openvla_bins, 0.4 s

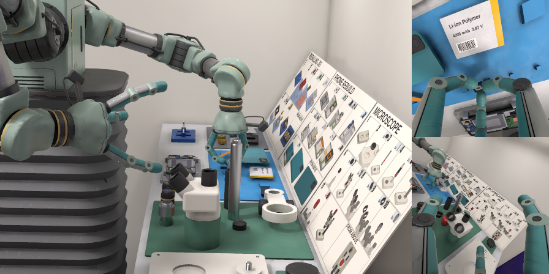R -108 -23 1212, 80 -6 60, 60 19 -78, 142, tips 0 -82 147, 71 41 147, -71 41 147. L 60 73 1819, -3 97 25, 20 25 -95, 13, tips 0 12 131, 14 -6 132, -14 -6 132. Base. Camera 1313, 3 -97 -25

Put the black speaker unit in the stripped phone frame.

128 128 128 128 128 128 255 128 128 128 128 128 128 128 128 128 91 110 140 126 137 131 0 128 128 128 128 128 128 128 127 128 128 128 128
